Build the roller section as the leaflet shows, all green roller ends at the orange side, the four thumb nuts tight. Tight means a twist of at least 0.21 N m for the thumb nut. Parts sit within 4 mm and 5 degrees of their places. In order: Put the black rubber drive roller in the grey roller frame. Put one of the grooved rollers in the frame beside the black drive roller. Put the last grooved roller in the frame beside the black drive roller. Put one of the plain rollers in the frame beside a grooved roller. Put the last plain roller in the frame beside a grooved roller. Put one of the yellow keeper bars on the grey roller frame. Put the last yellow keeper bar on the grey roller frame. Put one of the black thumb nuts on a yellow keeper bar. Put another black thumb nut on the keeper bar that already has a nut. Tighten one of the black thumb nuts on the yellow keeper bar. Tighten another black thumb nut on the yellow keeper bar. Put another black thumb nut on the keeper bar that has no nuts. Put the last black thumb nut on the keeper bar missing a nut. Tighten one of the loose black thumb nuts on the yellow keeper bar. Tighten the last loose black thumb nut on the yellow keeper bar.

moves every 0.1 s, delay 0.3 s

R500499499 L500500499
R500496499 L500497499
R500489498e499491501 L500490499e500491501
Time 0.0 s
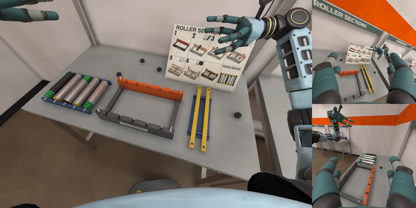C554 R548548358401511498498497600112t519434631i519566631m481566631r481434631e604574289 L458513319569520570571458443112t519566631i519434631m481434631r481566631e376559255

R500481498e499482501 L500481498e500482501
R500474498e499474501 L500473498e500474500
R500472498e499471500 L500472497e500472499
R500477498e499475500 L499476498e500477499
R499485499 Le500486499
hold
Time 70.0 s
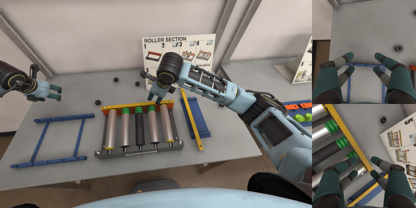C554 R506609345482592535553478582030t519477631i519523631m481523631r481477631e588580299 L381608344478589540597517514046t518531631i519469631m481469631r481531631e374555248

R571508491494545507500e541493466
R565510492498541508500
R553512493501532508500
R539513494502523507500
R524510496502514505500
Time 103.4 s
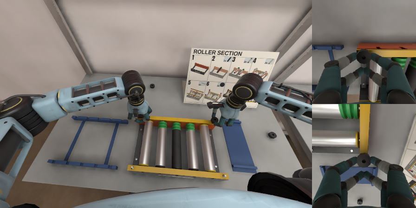C554 R572626321500600500526500597023t518480631i519520631m481505626r481495627e623558265 L481626325500600500595500470023t518519631i519480631m481494626r481506626e412568292

R489499493500581500500 L493499509500577500500i501528487
R488499496500580500500 L495499510500578500500i501528487
R487499498500580500500 L497499510501578500500i501528487
R489500500500567500500t500520493i500470486r500514492 L500499510501578499500i501528487
R493500500500545500500 L502498510500578499500t500483494i501528487
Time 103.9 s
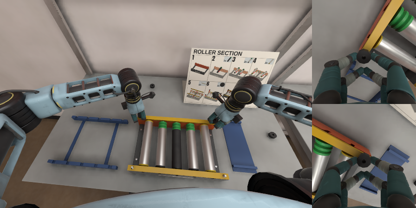C554 R568626318500600500599500511023t518480631i519520631m481505626r481495627e623557265 L478626329500600500512500401023t518519631i519480631m481494626r481506626e411564293

L503499508500565500500i501528487
L502498504500543500500i501528487m500510495r500490495
Rt501519493i500471486m500488493r500513493 Li501528487
Ri500472487r500512493 Li501528488
Rt501518493m500488494 Li501528487
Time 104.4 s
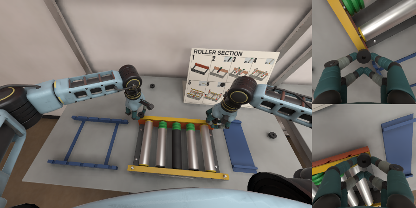C554 R566626318500600500593500463023t518480631i519520631m481505626r481495627e622559267 L479626332500600500435500424023t518519631i519480631m481494626r481506626e413561294

Rt500518493m500489494 Li501528487
Lt500484494i501528487
L499499499i501528487m500509495r500491495
Li501528487
Li501528487
Li501528487
Rt500511497i500483494m500493497r500507497 Lt500490497i501517494m500506497r500494497
R500500499500499500500t500502499i500497499m500499499r500501499 L499499498500499500500t500498499i500503499m500501499r500499499
R501500499500493500500t500498500i500502500m500502500r500498500 L498499498500493500500t500502500i500498500m500498500r500502500
R502500498500480500500t500496500i500504500m500504500r500496500 L497499496500480500500t500504500i500496500m500496500r500504500
R505500498500464500500t500493500i500508500m500512502r500488502 L496499494500465500500t500508500i500493500m500489502r500512502
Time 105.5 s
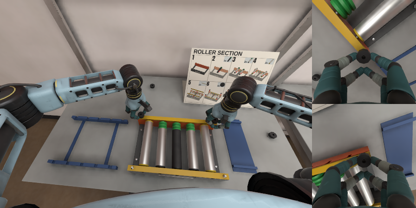C554 R566626318500600500593500463025t518480631i519520631m481506627r481494627e622559267 L479626333500600500430500429025t518519631i519479631m481494627r481506627e413561295

R507499498501447500500t500492500i500508500m500515503r500485503 L496499492500448500500t500508500i500492500m500485503r500515503
R509499499501434500500t500497500i500503500m500515503r500485503 L496499490500435500500t500504500i500496500m500486504r500514504
R510499502501426500500r500489502 L497499488500428500500i500501500m500489503r500510503
R510499504500423500500m500507501 L499500487500424500500r500507502
R509499506500422500500m500504501r500496501 L502500487500423500500m500496501
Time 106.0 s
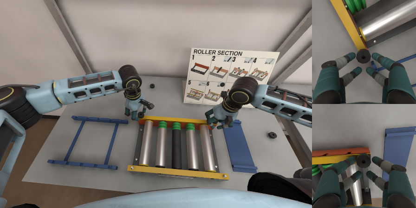C554 R568627317500600500600500501040t518472631i519528631m481518629r481482629e623557265 L478626331500600500462500407040t518528631i519471631m481483629r481518629e411562293

R507499508500422500500 L504500489500423500500
R505499510500422500500 L506500490500423500500m500498500
R503499511501421499500 L508500491500423500500
R500499511501421499500 L510499493500423500500
R498499511501421500500 L511500495500423500500
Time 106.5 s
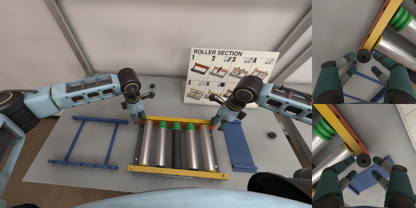C554 R572626320499600500540500591039t518473631i519527631m481527631r481473631e623557265 L479626326500600500567500426038t518527631i519473631m481474631r481526631e410565292

R495499510500422500500 L511499497500423500500
R493499509500422500500 L511500500500423500500
R491499508500422499500e494507513 L510499503500424500500
R489499506501421499500 L509500505500424500500
R487499504501421500500 L508500507500423500500
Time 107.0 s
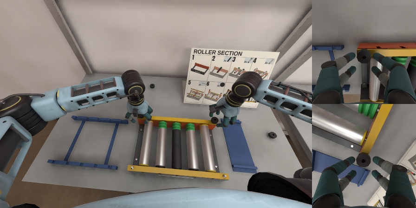C554 R572626325499600500448500586039t518473631i519527631m481527631r481473631e621560268 L483626325500600500599500510038t518527631i519473631m481473631r481526631e413569292

R486499501500421500500 L506500508500423500500
R487499498500422500500 L505499509500423500500
R488499495500422500500 L502499510500423501500
R488500493501422500500 L499499511500423501500
R489499491501421500500 L497500511500423500500
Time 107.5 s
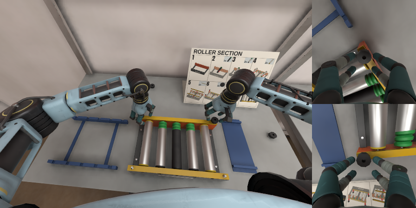C554 R567626327500600500400500496039t518473631i519527631m481527631r481473631e620562272 L486626328501600500542500591038t518527631i519473631m481473631r481526631e418574293

R491499489501421500500 L494500510501423500500
R494499488500421499500 L492500508501423500500
R496499487500422499500 L490500507500424500500
R499500487500422499500 L489500505500424500500e502515493
R501500487500422500500 L488499503500423500500
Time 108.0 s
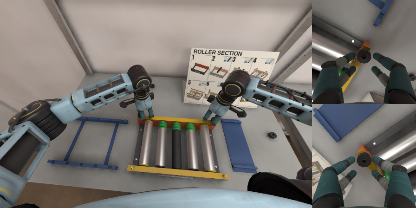C554 R563626324500600500464500407039t518473631i519527631m481527631r481473631e619562272 L485626333500600500434500575038t518527631i519473631m481473631r481526631e420577292

R503500488500430500500 L488499500500432500500
R503499491500452500500 L492499499500453500500
L495500499
hold
hold
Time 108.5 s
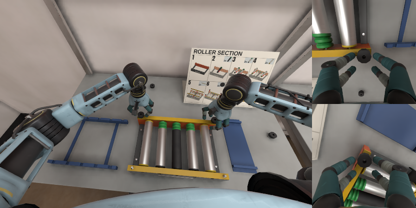C554 R564626320500600500552500415039t518473631i519527631m481527631r481473631e621560269 L482626334501600500400501496038t518527631i519473631m481473631r481526631e420583289

hold
hold
hold
hold
L498499498
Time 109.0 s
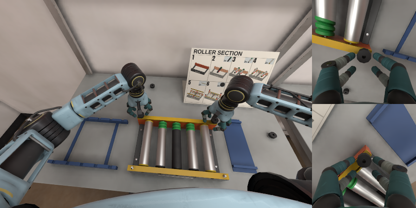C554 R564626319500600500564500423039t518473631i519527631m481527631r481473631e621560269 L481626334500600500402500483038t518527631i519473631m481473631r481526631e420583289

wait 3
R499499499500501500500t500504500i500497500m500497500r500503500 L499500499500501500500t500496500i500504500m500504500r500496500
R499499499500503500500t500507500i500493500m500494500r500506500 L500500499500503500500t500493500i500506500m500506500r500494500
R498499500500505500500t500507499i500490498m500490498r500511498 L500500499500504500500t500493498i500511497m500511497r500489497
R498499500500506500500t500504500i500496500m500496500r500504500 L500499499500506500500t500496500i500505500m500504500r500496500
R498499500500507500500t501500500i500501500m500496500r500504500 L500499499500507500500t500495500i500499500m500504500r500496500
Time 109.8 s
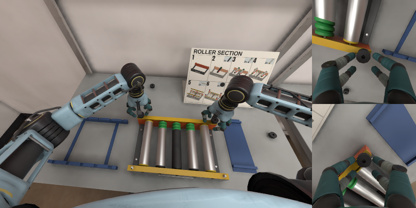C554 R564626319500600500562500422030t518477631i519524631m481523631r481477631e621560269 L481626334500600500401500484030t518523631i519476631m481477631r481523631e420583289

R498499500500511500500m500497501r500503501 L500499499500511500500t500501501i500499500m500502501r500498501
R497499502500523500500 L503500499501523500500m500503501r500497501
R497500505500538500500t499505498i500492498m500494498r500506498 L506500499501538500500t500495498i500509498m500506498r500494498
R497500508500554500500t499515495i500478492m500481492r500519492e496503508 L508500497500555500500t500485494i500523492m500518492r500481492
R498500509500565500500t499523490i500467484m500471483r500529483 L509499495500568500500t500476490i500534484m500529484r500471483
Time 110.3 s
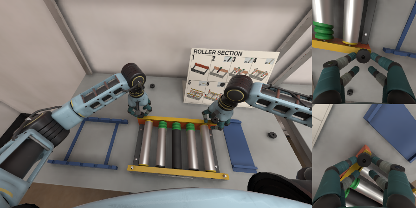C554 R564626320500600500548500412029t519478631i519523631m481517631r481483631e621560270 L482626334500600500400500501029t518522631i519476631m481483631r481517631e420582289

R499499510500571500500t500524490i500465482m500472483r500528483 L509499492500576500500t500476489i500536482m500527484r500472483
R501499510500575500500i500464481m500479487r500521487 L508499490500579500500t500476489i500536481m500520488r500480487
R504499509500576500500m500480488 L506499488500580500500t500477490i500535482r500481489
R506499508500576500500 L504499486500581500500i500534482m500519489r500482489
R507499507500576499500 L501499485500581500500t500478490i500534483m500518489
